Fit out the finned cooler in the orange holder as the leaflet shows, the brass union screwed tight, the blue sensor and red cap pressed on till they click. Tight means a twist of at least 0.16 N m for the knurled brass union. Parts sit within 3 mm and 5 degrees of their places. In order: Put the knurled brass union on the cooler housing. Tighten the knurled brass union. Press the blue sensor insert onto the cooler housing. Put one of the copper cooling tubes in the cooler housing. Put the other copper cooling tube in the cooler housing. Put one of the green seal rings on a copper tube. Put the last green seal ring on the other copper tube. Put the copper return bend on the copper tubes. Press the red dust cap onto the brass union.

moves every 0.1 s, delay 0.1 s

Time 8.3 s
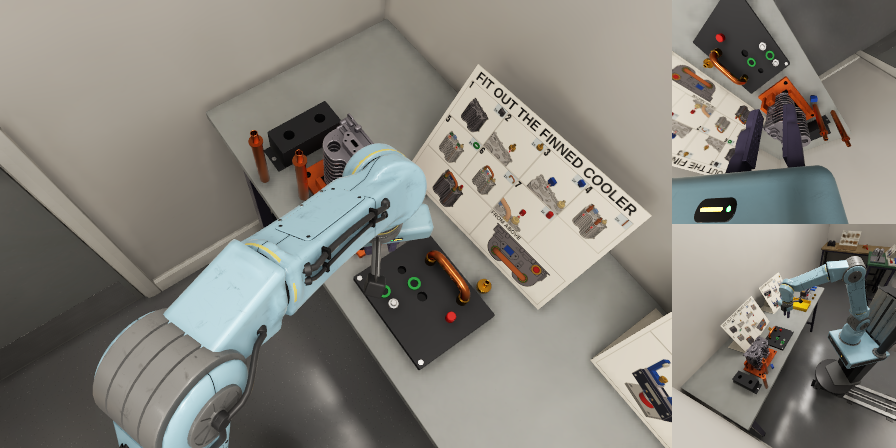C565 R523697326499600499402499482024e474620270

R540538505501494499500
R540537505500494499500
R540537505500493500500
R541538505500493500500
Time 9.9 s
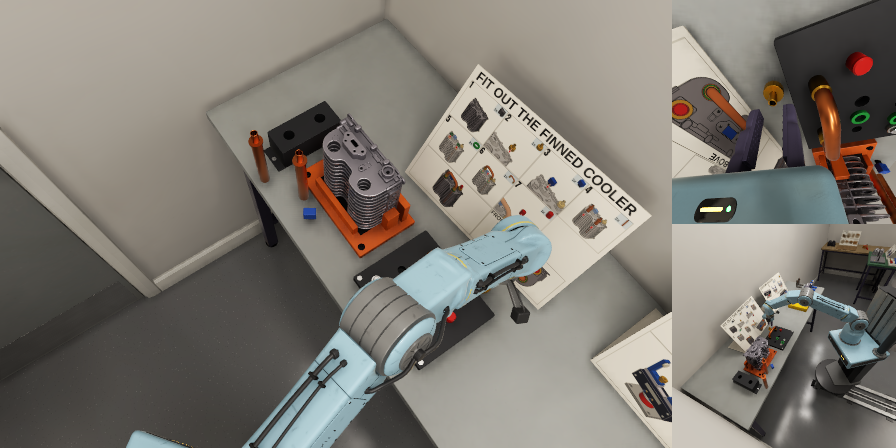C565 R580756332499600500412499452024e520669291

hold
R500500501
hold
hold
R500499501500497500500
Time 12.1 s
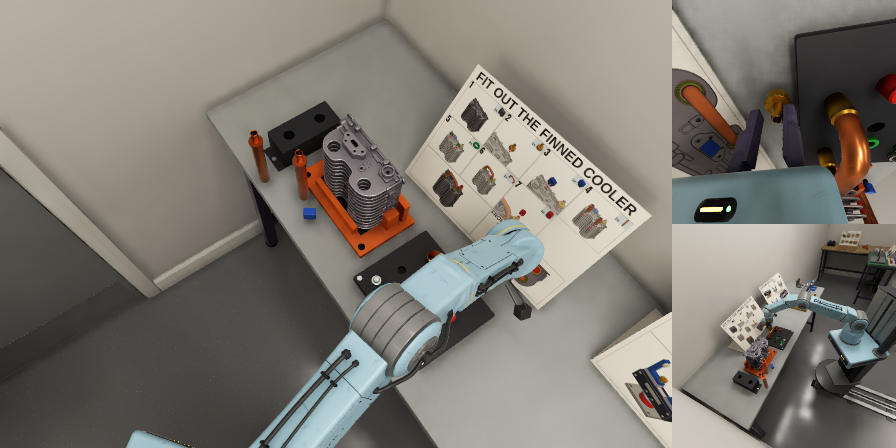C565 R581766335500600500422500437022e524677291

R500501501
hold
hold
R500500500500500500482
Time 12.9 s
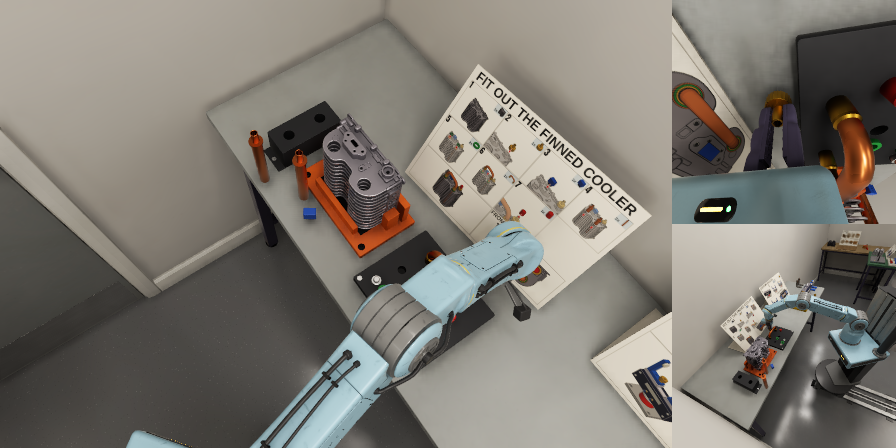C565 R581767335500600500422500437011e524678291

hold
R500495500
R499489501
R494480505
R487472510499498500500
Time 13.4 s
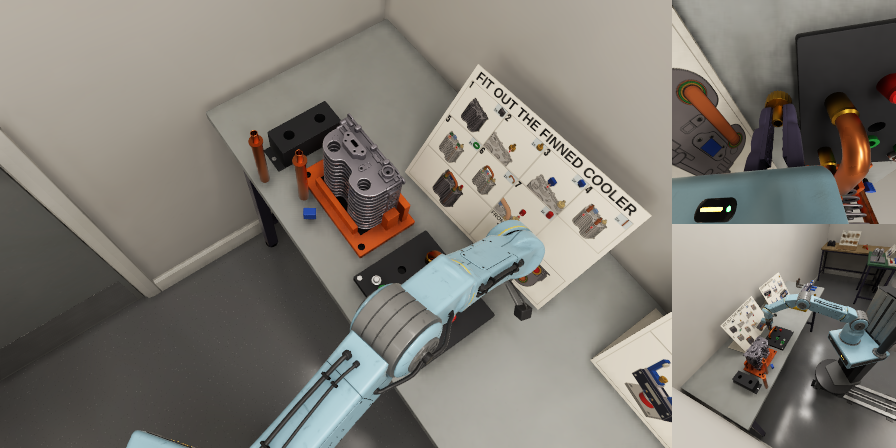C565 R581765335500600500422500438011e523676291

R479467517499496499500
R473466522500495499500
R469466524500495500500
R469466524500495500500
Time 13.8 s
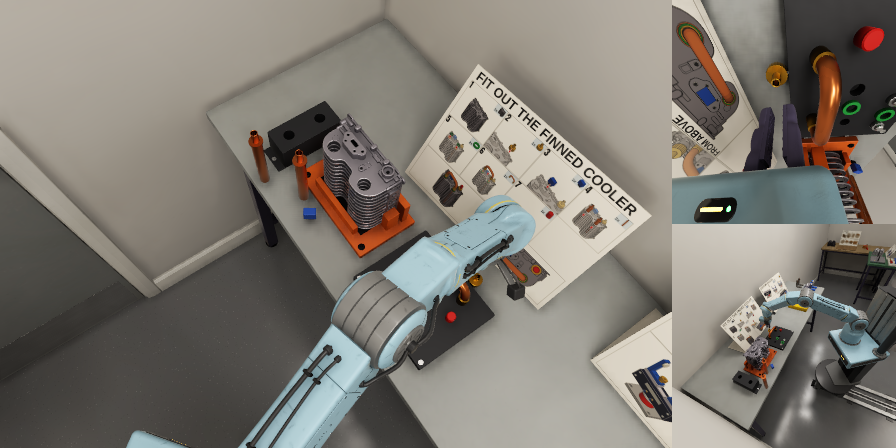C565 R572752342501600500425501434008e516667293

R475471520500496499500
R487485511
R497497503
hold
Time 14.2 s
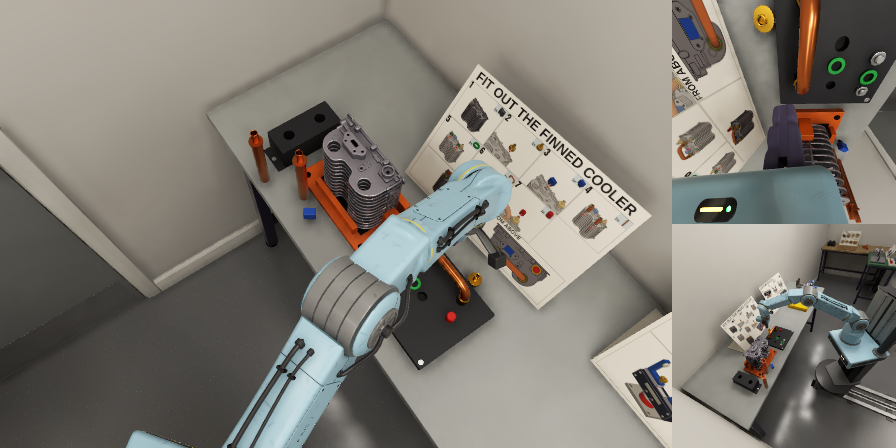C565 R562740350502600500429501430000e508660295

R500500500
R500500500500500500524
R502502499500504500500
R504505497500510500500
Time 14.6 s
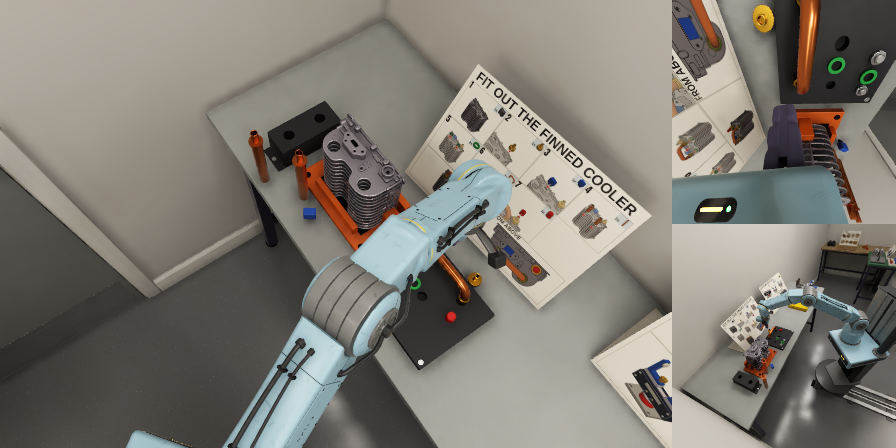C565 R562740350502600500429501430000e509661295

R509510493500520500500
R514515489500531501500
R517519486501539501500
R519521485501543500500
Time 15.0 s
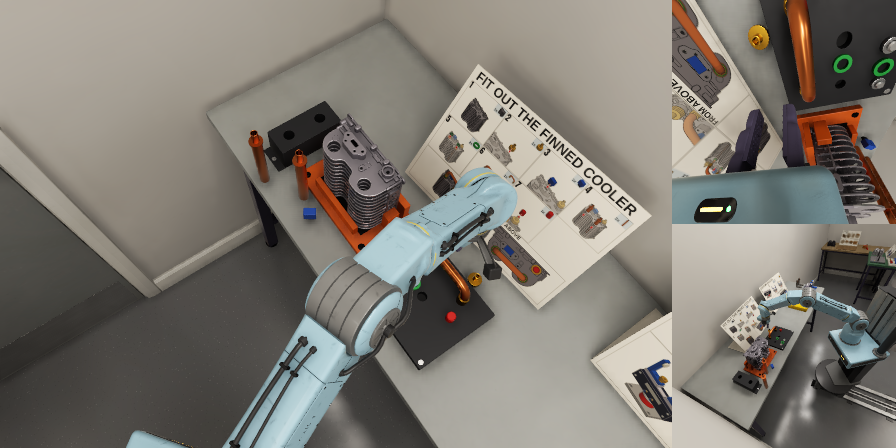C565 R566744347501600500411501454024e510663296

R518521486500542500500
R517520487500538501500
R511516491500527501500
R506512495500515500500
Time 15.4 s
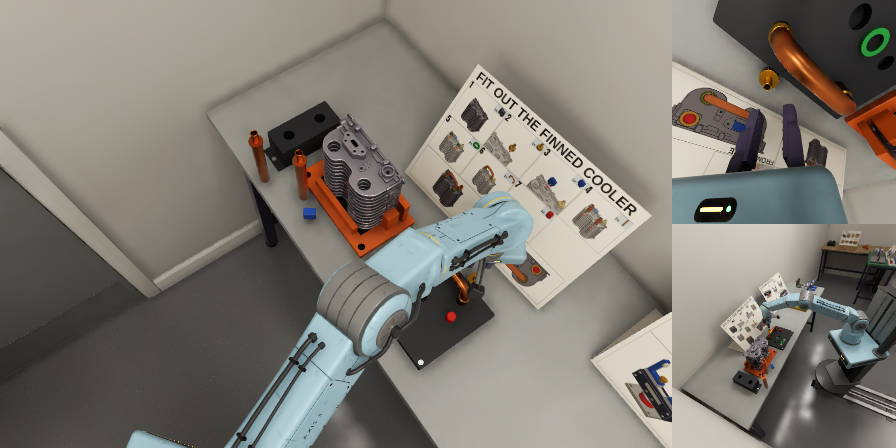C565 R574753341500600500401500513024e513670297

R501507499
R500503499500501500500
hold
hold
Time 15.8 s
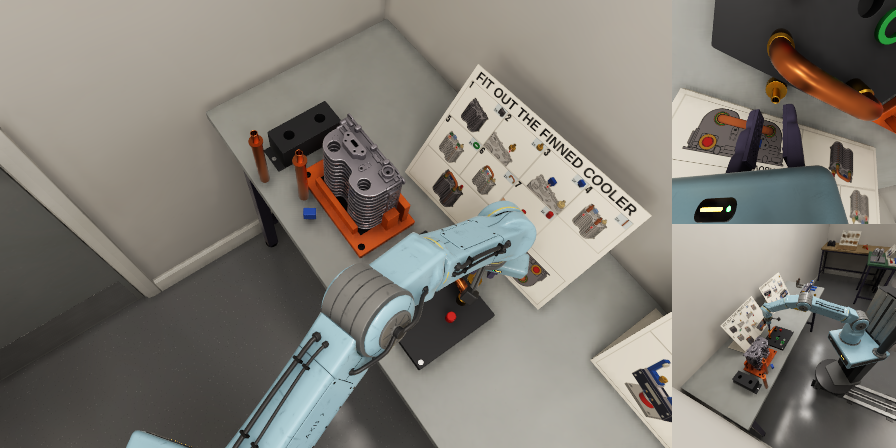C565 R575757340500600500404500527024e514672297

R500501500
R501505501
R501510501
R502517500
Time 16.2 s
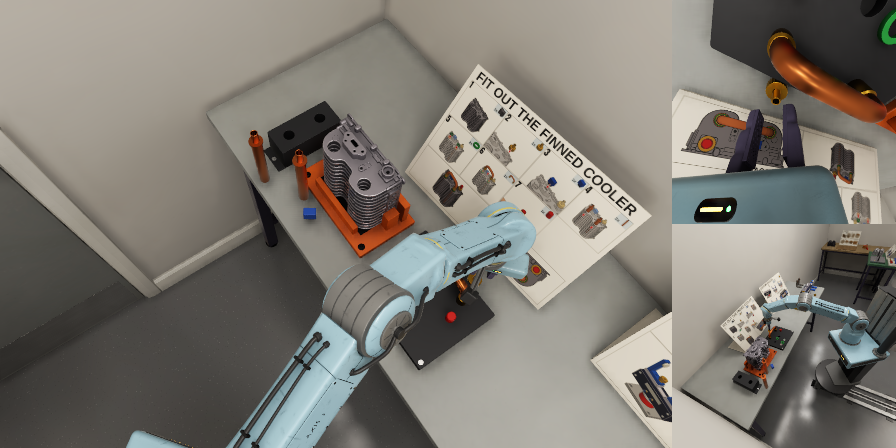C565 R575758340500600500404500527024e515673297

R502520500
R502517500
R501511500500500500494
R501506499
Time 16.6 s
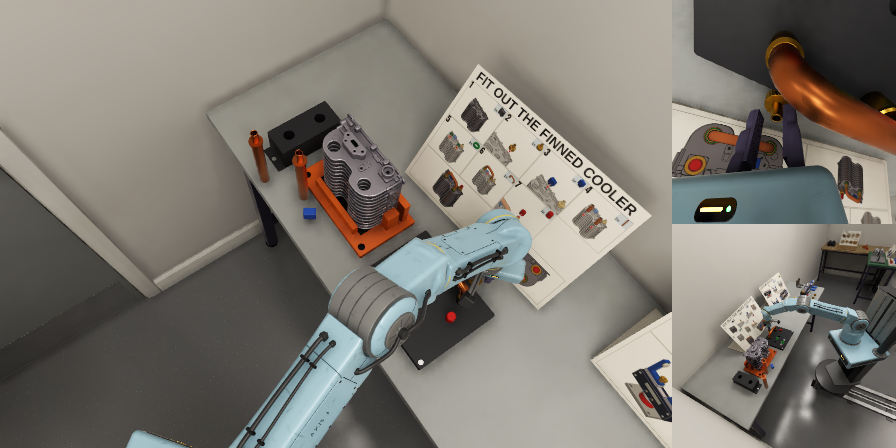C565 R576765340500600500404500527024e516678298

hold
hold
R500500500500500500482
hold
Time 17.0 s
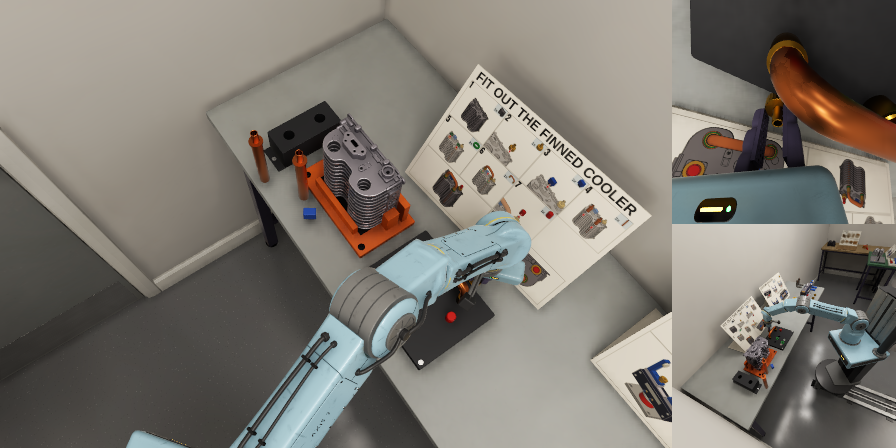C565 R576767340500600500404500527016e517679298

hold
hold
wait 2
R500495500
R499489501500499500500
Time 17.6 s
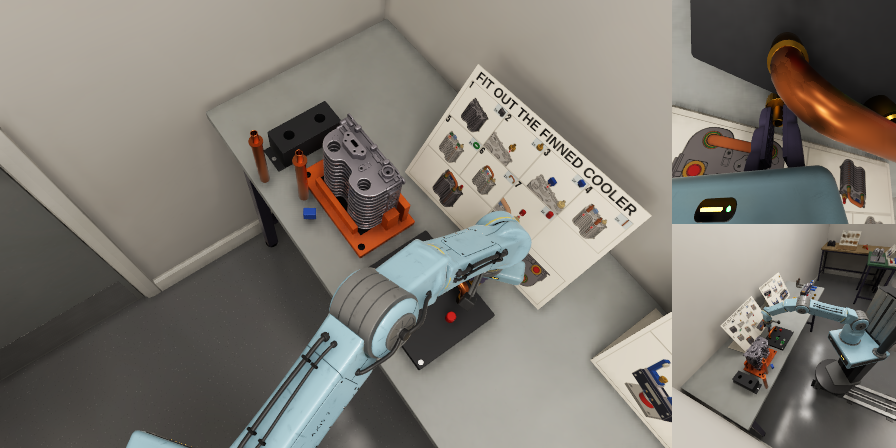C565 R576766340500600500404500527011e517679298

R496481504500495500500e493490502
R492476507500491500500
R488474512500486500500
R485475514500483500500
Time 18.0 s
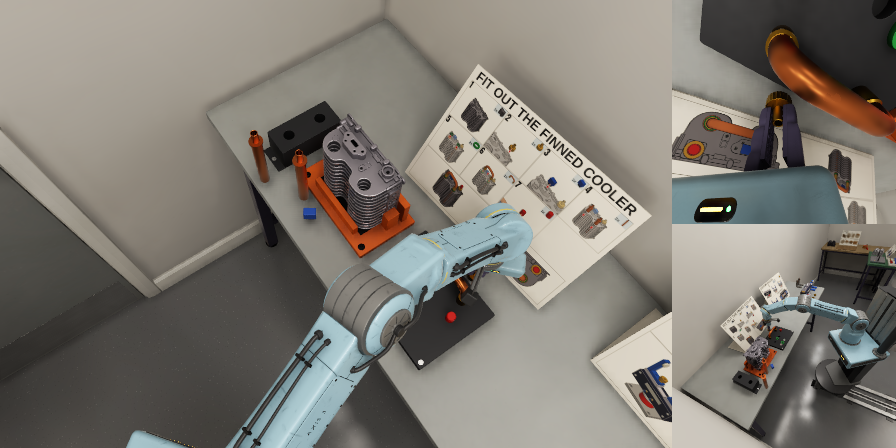C565 R575759341500600500402500520011e514675298

R484476515500482500500
R484476515500481500500
R484476515500481500500
R483477515500482500500
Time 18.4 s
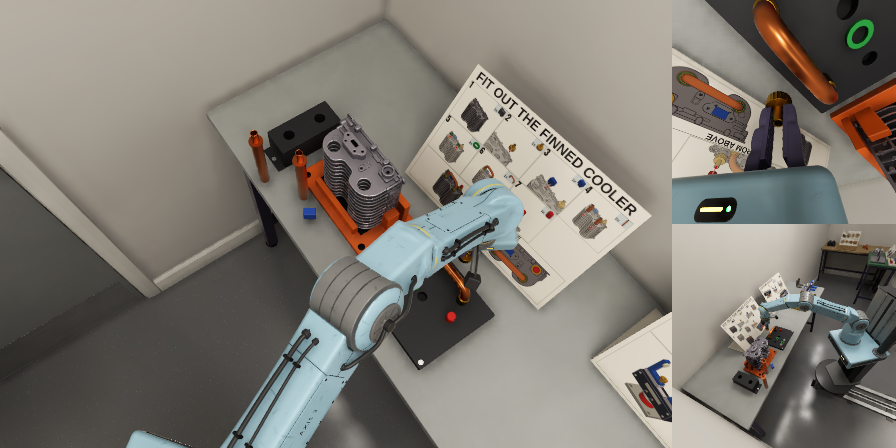C565 R568749348500600500400500493011e510669298

R484476515500482500500
R484476515500482500500
R484476515500481500500
R483476515500481500500
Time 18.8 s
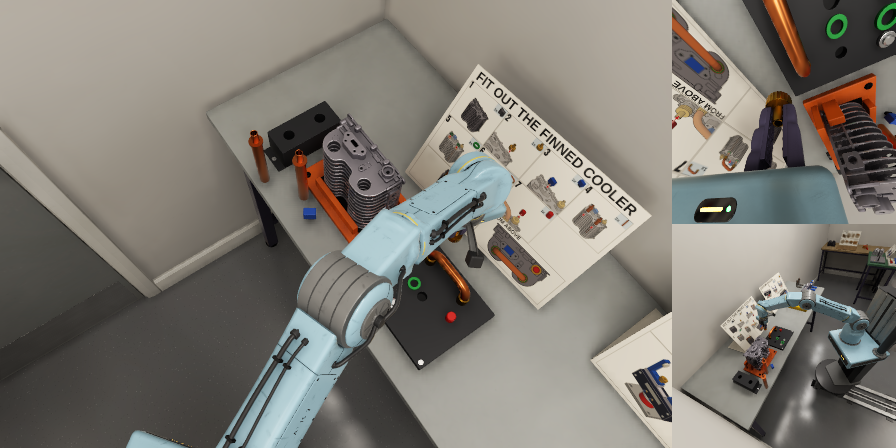C565 R561738354500600500406500466011e506664298

R484476515500482500500
R484476515500482500500
R484476515500481500500
R484476515500481500500
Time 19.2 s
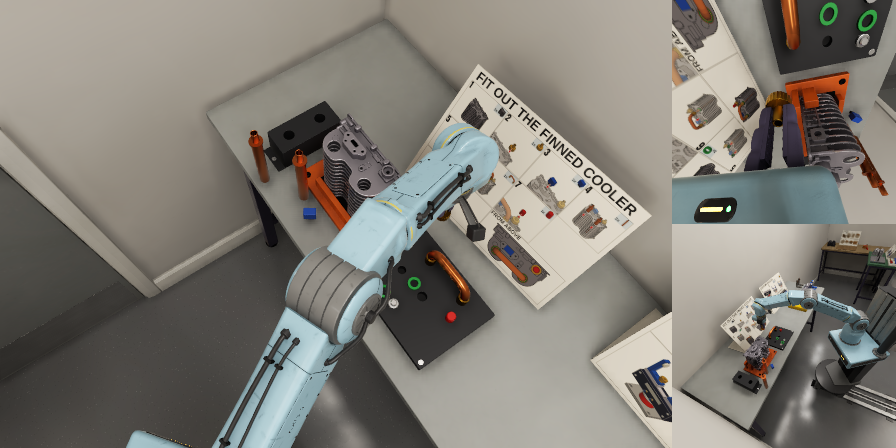C565 R554728361500600500420500441011e503661299

R483477515500482500500
R483478515500482500500
R480482517500482501500
R476487519500481501500
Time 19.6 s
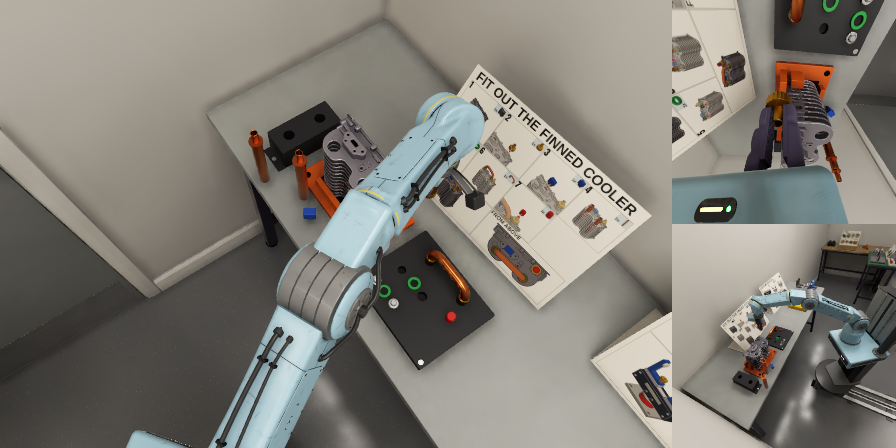C565 R546718367501600500440501420011e500661300

R471493521500481500500
R469497521500483500500
R474502517500487500500
R484506510500492500500
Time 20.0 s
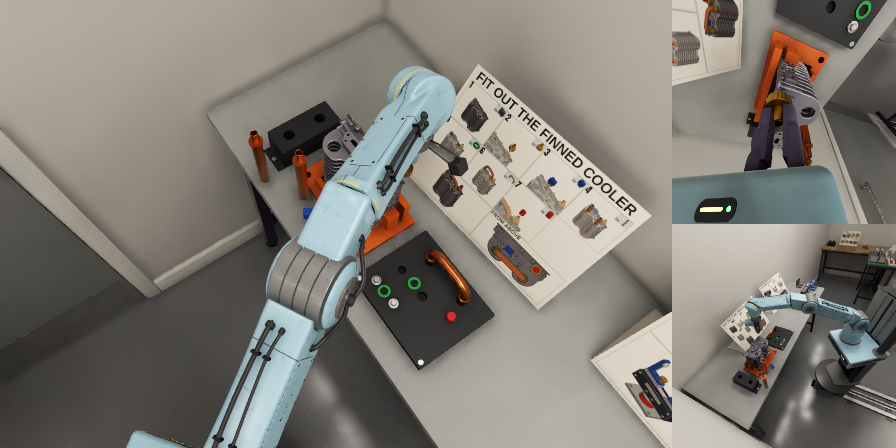C565 R534714376500600500464500407011e496664304

R493504505500496500500
R498501501
R500500500
hold
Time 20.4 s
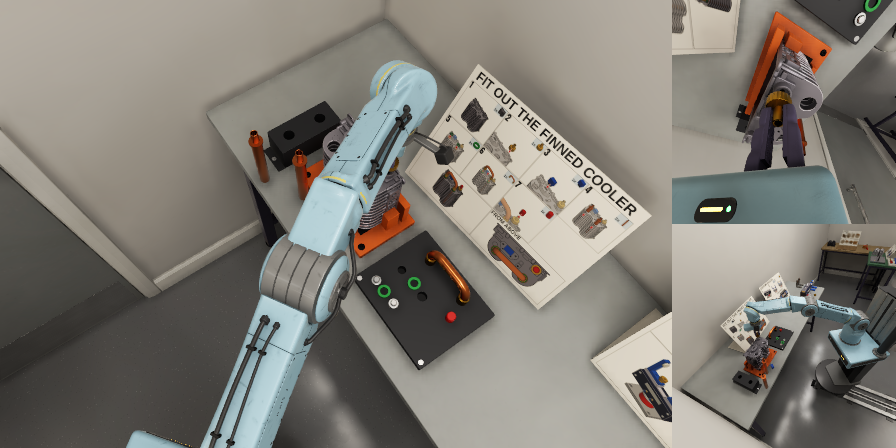C565 R530716379500600500471500404011e494666306

R500500500
R500502499
R499503499
R498503499500500501500
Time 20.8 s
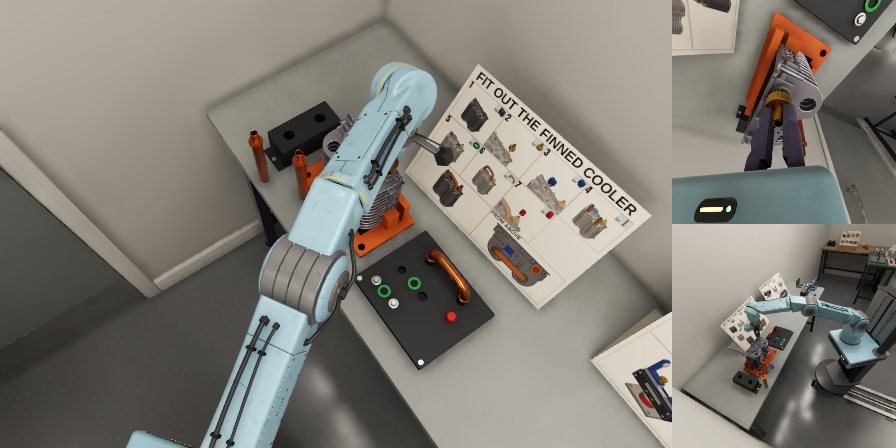C565 R530716379500600500471500404011e494666306

R498504499
R500505500
R500504500
R500504500
